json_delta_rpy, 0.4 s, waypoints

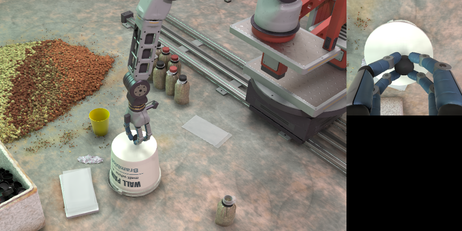R 819 -141 237, 0 0 -100, 0 100 0, 12, tips 20 -12 145, 18 16 145, -18 13 145, -18 -15 145. Base. Camera 1519 858 1413, -49 -57 -66, -77 64 3

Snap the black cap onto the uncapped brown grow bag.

{"arm": {"position": {"x": -15.6, "y": 48.3, "z": 20.1}, "grip": 0.00, "thumb": {"thumb_x": -1.0, "thumb_y": 10.9, "thumb_z": -5.0}, "index": {"index_x": 0.0, "index_y": -20.3, "index_z": -9.4}, "middle": {"middle_x": 0.0, "middle_y": -18.0, "middle_z": -8.3}, "ring": {"ring_x": 0.0, "ring_y": 20.2, "ring_z": -9.3}}}
